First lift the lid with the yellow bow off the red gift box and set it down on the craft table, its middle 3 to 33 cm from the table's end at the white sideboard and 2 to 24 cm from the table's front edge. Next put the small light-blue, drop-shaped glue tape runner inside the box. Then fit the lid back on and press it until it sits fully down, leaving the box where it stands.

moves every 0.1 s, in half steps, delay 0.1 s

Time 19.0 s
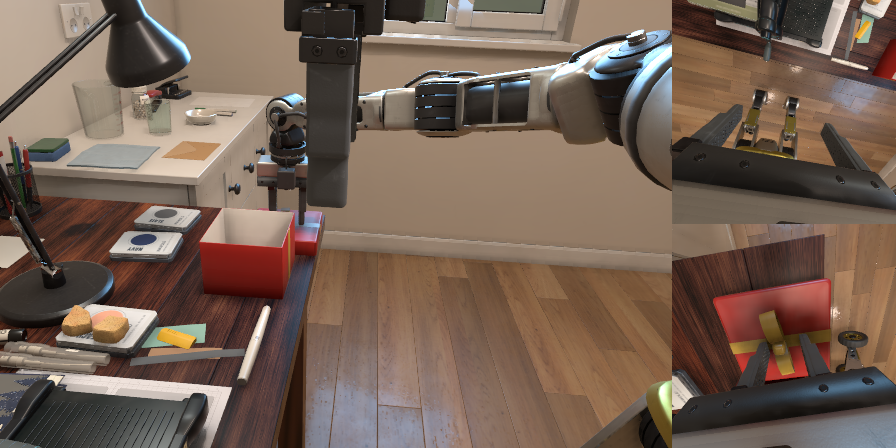C527 R483606466500600500600500501027e545539431 L503525322500600500508500600110e507483251

R500500500500500500484
hold
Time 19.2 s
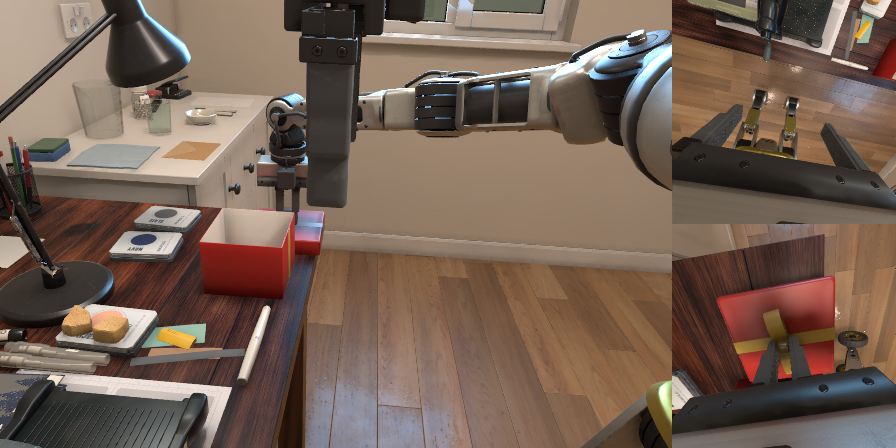C527 R483606466500600500600500501015e545539431 L503525322500600500508500600110e507483251

hold
R500496500
R497474501
R496446502
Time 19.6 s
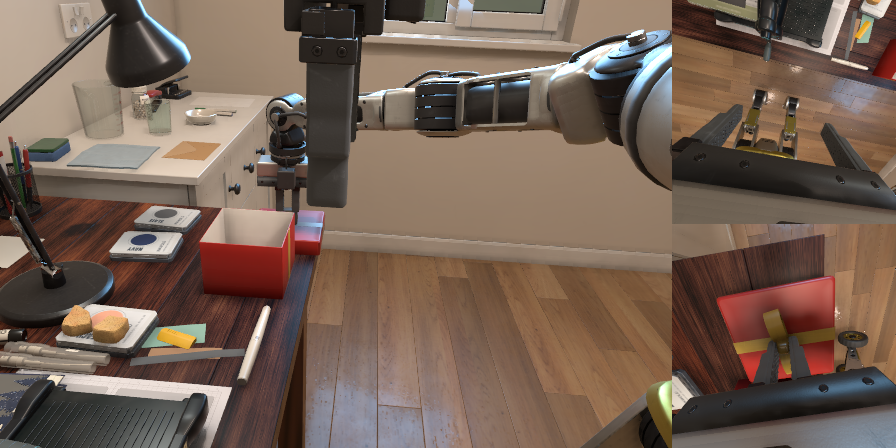C527 R483606466500600500600500501015e545539431 L503525322500600500508500600110e507483251

R498416503
R498398503
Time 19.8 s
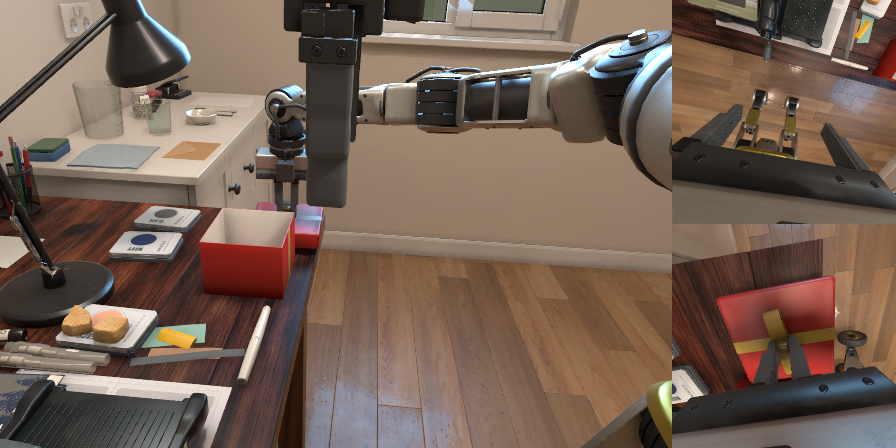C527 R482601467500600500600500501015e545537432 L503525322500600500508500600110e507483251

R499390504
R501394498499500502500
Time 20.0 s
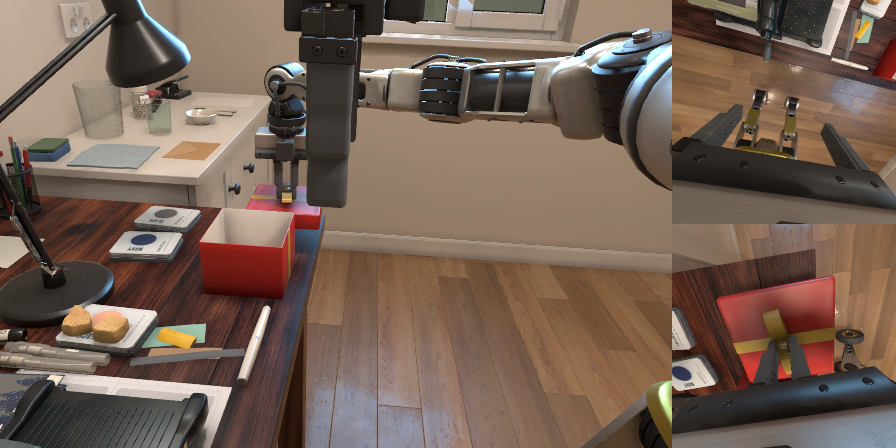C527 R482590467499600500600501501015e546533434 L503525322500600500508500600110e507483251

R495416468496500502500
R482442430495500504500
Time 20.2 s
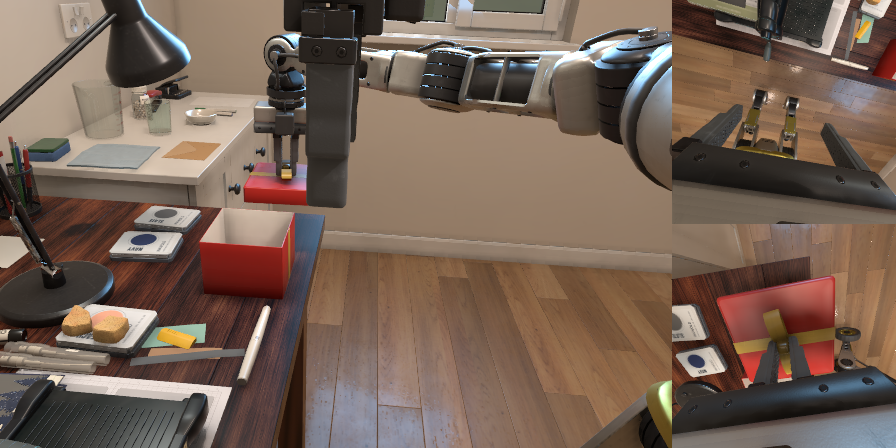C527 R482578467499600500600501501015e547528435 L503525322500600500508500600110e507483251

R473472403495502504500
R468492392495502504500
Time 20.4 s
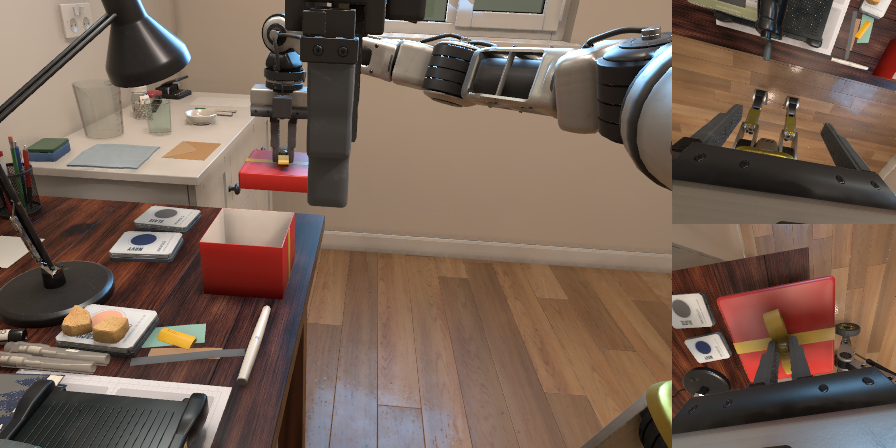C527 R480572460497600498600503501015e549527436 L503525322500600500508500600110e507483251

R469510391495500504500
R471522399495500504500
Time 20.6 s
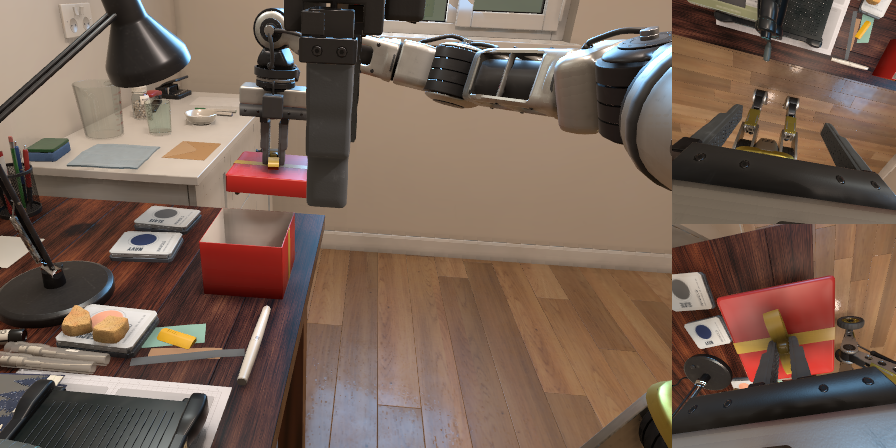C527 R477570449496600497600504500015e549528436 L503525322500600500508500600110e507483251

R479536426
R485542457
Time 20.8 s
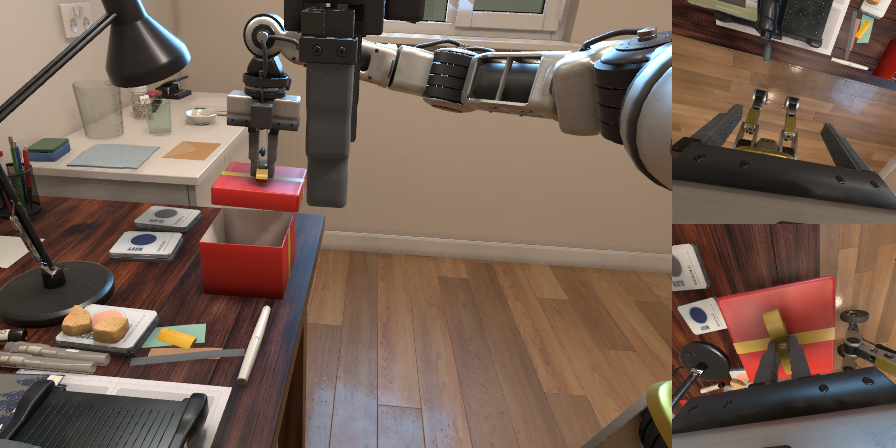C527 R474573438494600496600506500015e548530435 L503525322500600500508500600110e507483251

R493530481499500502500
R499510494
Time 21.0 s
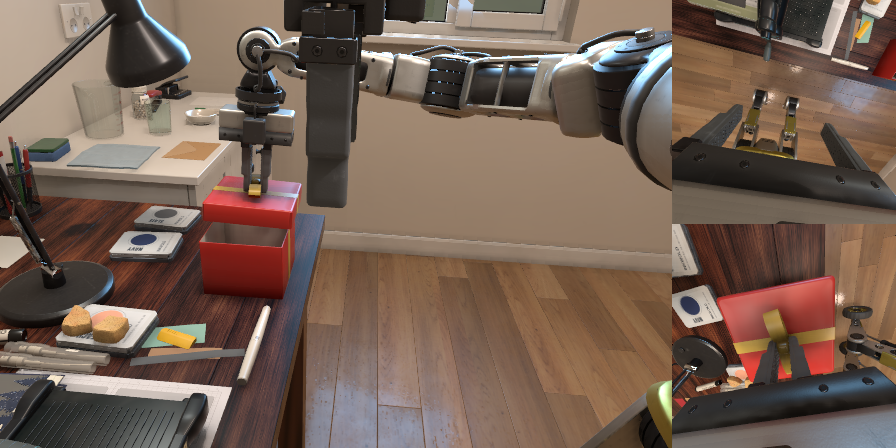C527 R472577433494600495600506500015e547532434 L503525322500600500508500600110e507483251

hold
hold
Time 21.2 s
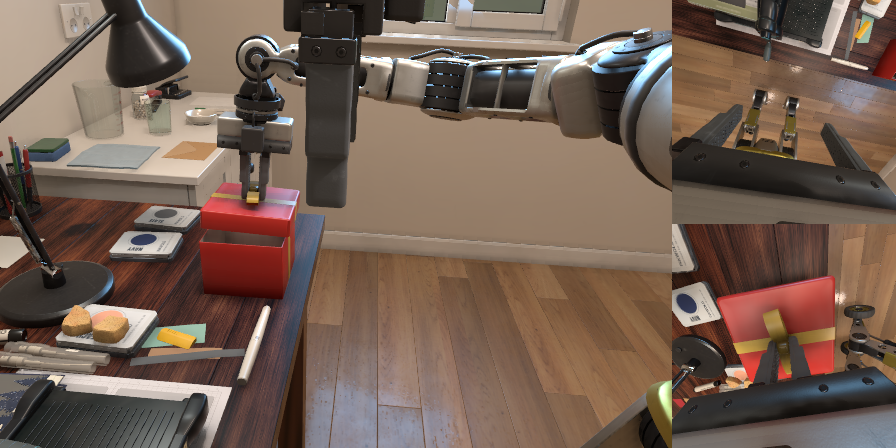C527 R472579432493600495600507500015e547532434 L503525322500600500508500600110e507483251

hold
hold
R499498497500502500500
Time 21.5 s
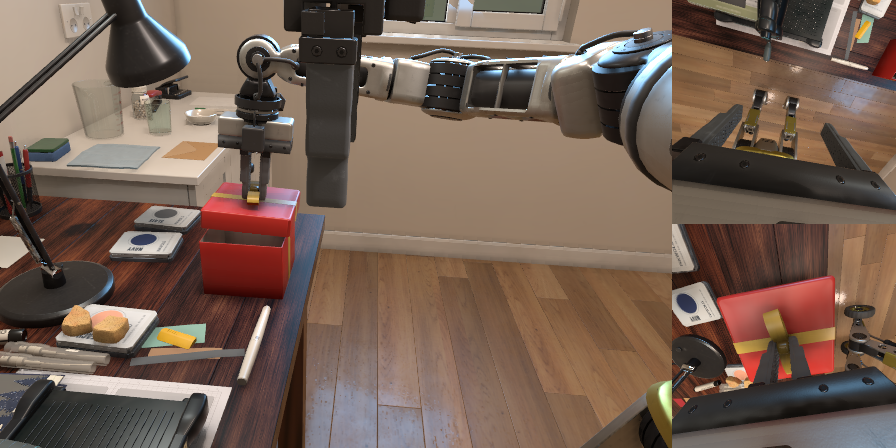C527 R472579432493600495600507500015e547532434 L503525322500600500508500600110e507483251

R497498493499504502500
R497502491
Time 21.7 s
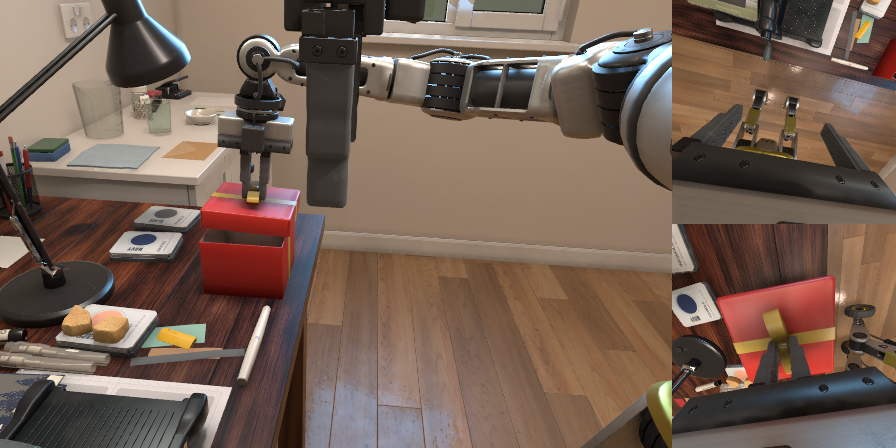C527 R472578432493600495600507499015e547532434 L503525322500600500508500600110e507483251

R499508494
R499512497502500501500
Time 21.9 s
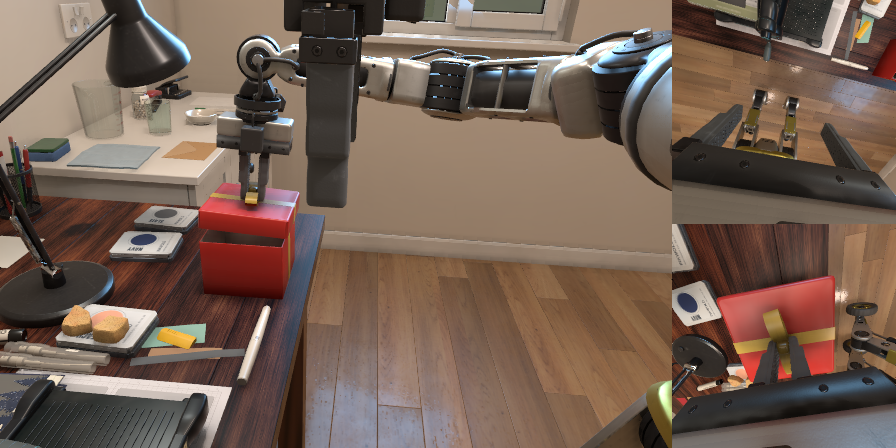C527 R472579431492600494600507498015e547533434 L503525322500600500508500600110e507483251

R500512500
R500510500
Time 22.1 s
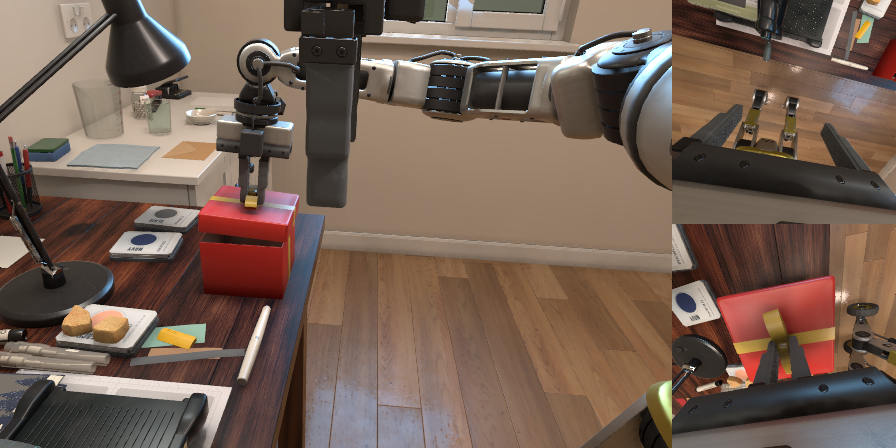C527 R472580431492600495600508498015e548533434 L503525322500600500508500600110e507483251

R498508499
R496506495
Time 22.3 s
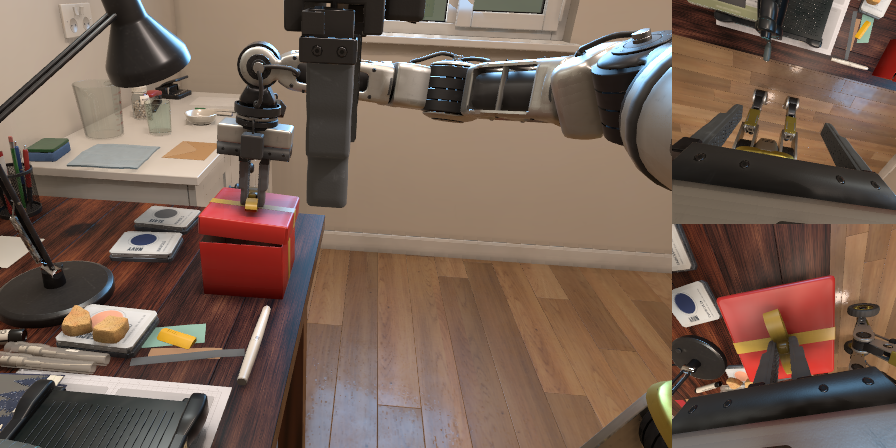C527 R472581431492600495600508498015e548533434 L503525322500600500508500600110e507483251

R493502493
R493502493502500497500
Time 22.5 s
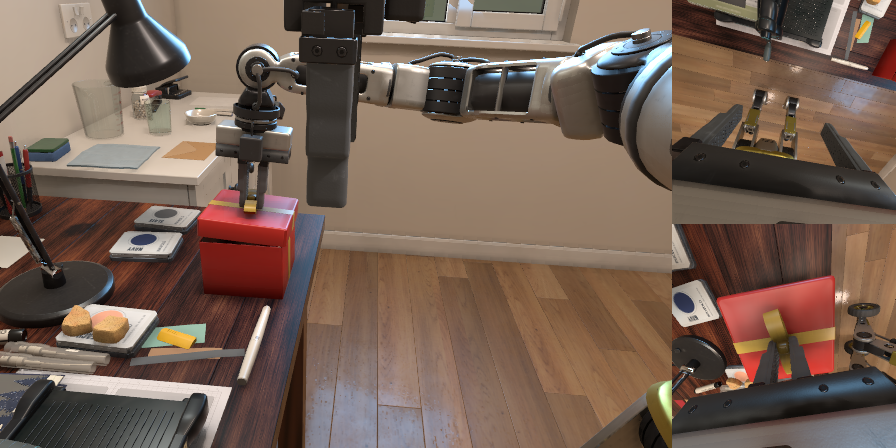C527 R471582430492600495600508498015e547534434 L503525322500600500508500600110e507483251

R494506494504500493500
R496510495507500493500
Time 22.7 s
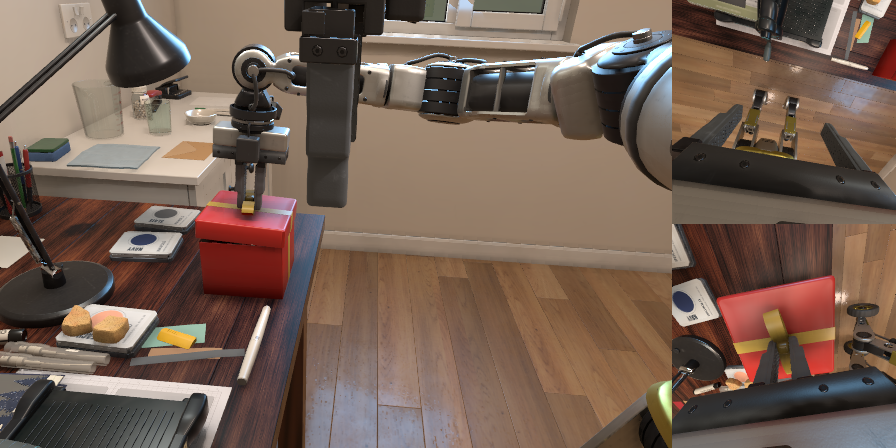C527 R470582429494600496600506498015e546534433 L503525322500600500508500600110e507483251

R497510498507500493500
R498510499506500494500
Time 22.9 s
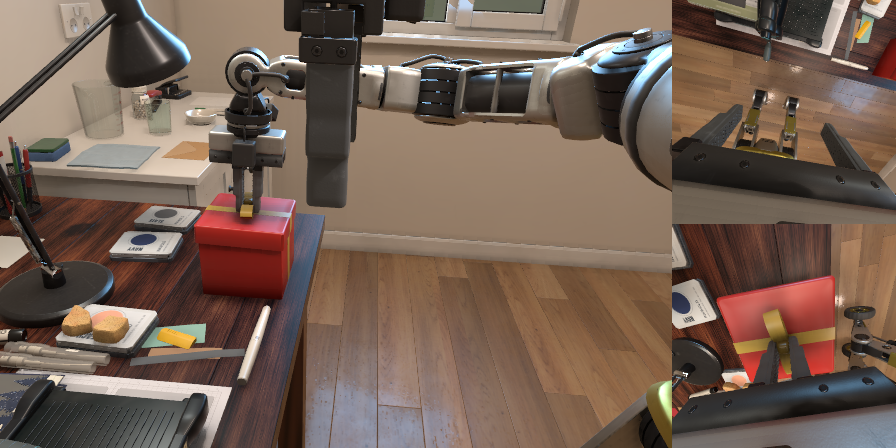C527 R470583429497600499600503498015e544534432 L503525322500600500508500600110e507483251

R499510502
R501512503
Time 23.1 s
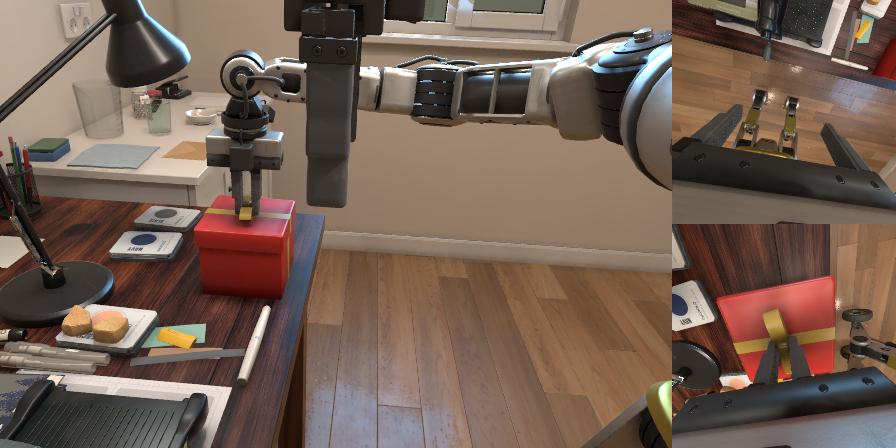C527 R470584429498600501600502498015e543534431 L503525322500600500508500600110e507483251

R503512502
R502512501
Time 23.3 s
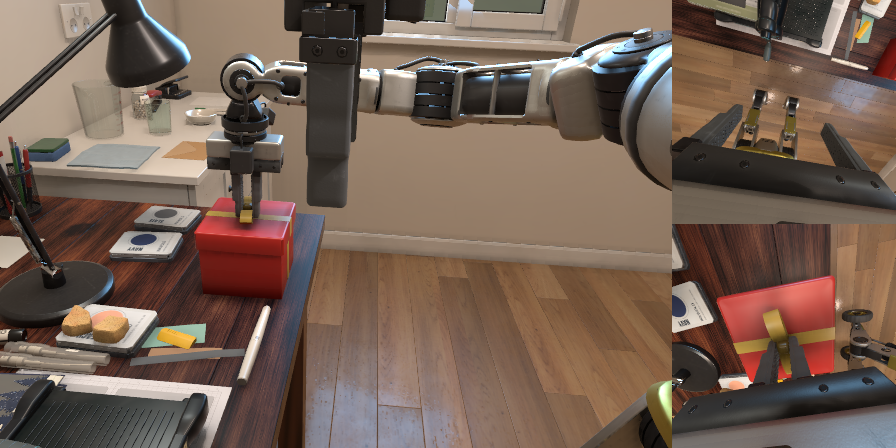C527 R470586429498600501600502498015e543535431 L503525322500600500508500600110e507483251

R500510500
R500510500
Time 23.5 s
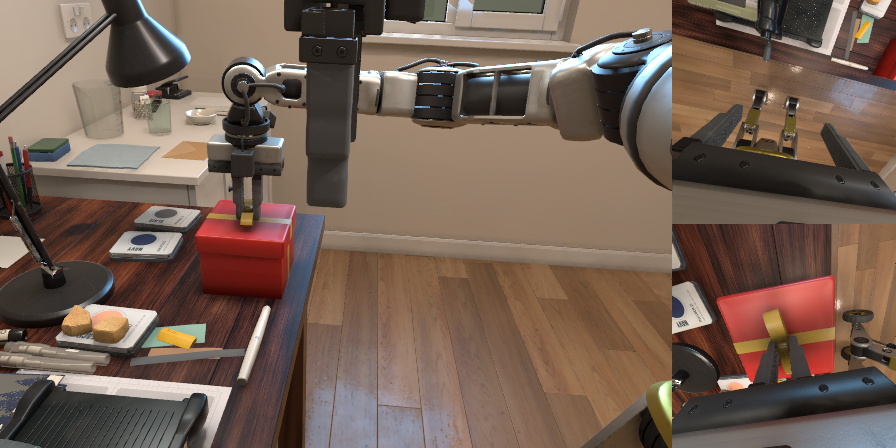C527 R470587429498600501600502498015e543535431 L503525322500600500508500600110e507483251

R500510500
R500512500
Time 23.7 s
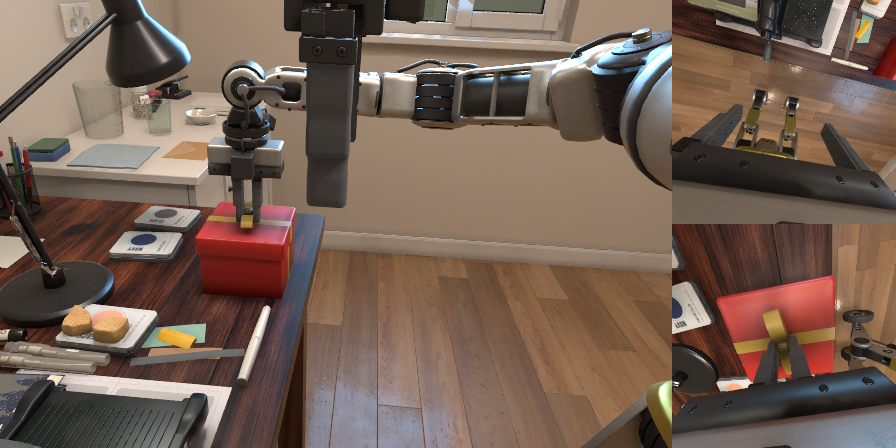C527 R470588429498600501600502498015e543535431 L503525322500600500508500600110e507483251

R500512500
R500510500
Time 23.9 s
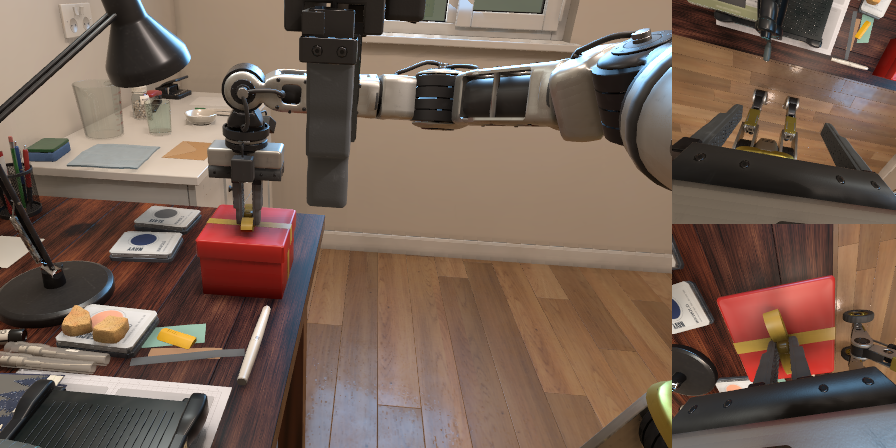C527 R470589429499600500600501498015e543536431 L503525321500600500508500600110e507483251

hold
R500502500
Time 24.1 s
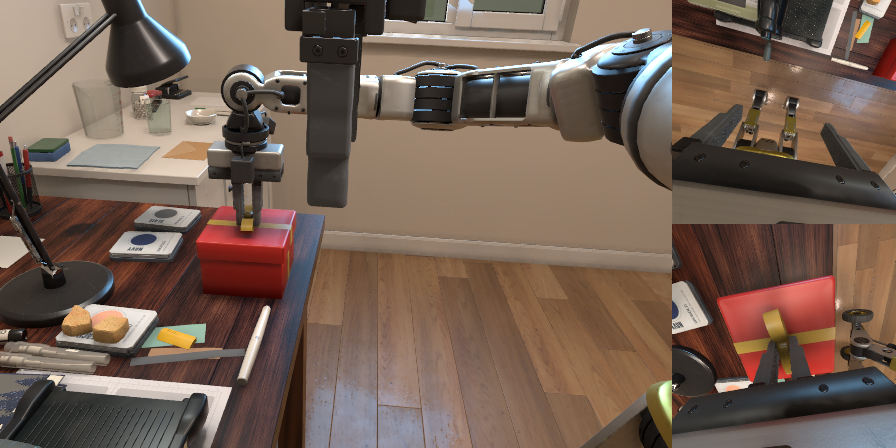C527 R470589429499600500600501498015e543536431 L504525321500600500508500600110e507483251

R501498498
hold
R500498500500500500500
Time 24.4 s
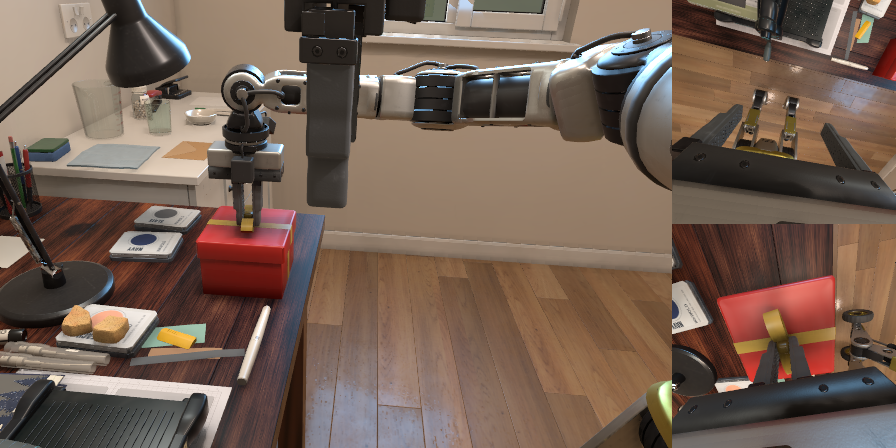C527 R470589429499600500600501498015e543536431 L503525322500600500508500600110e507483251

hold
hold
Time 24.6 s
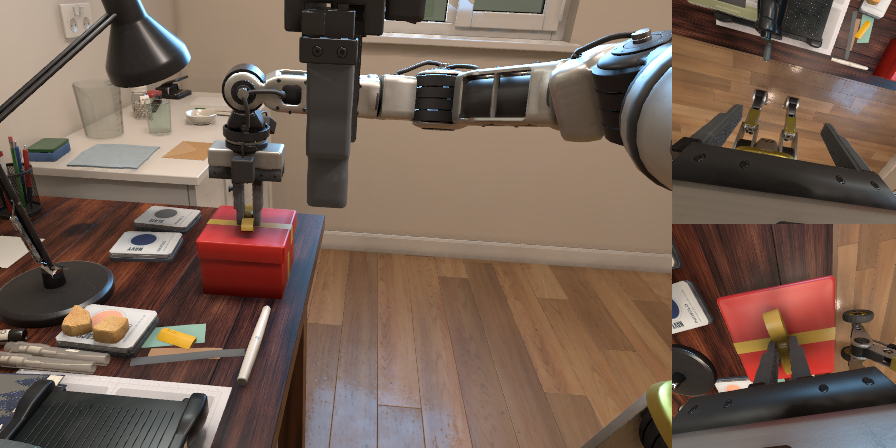C527 R470589429499600500600501498015e543536431 L503525321500600500508500600110e507483251

R500500500500500500540
R500500500500500500540
